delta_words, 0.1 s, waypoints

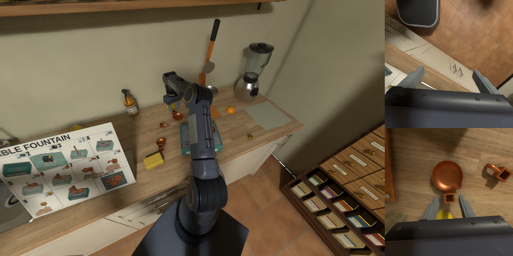R -125 590 704, 0 100 0, -77 0 -64, 44. L -573 425 -154, 0 100 0, -59 0 -81, 110. Base. Head -54 48. Camera 639, 0 74 67, 100 0 0

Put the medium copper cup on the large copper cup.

R left 2 down 15 near 2 cw 1 L right 0 tipaway 0 B500500500 E503500
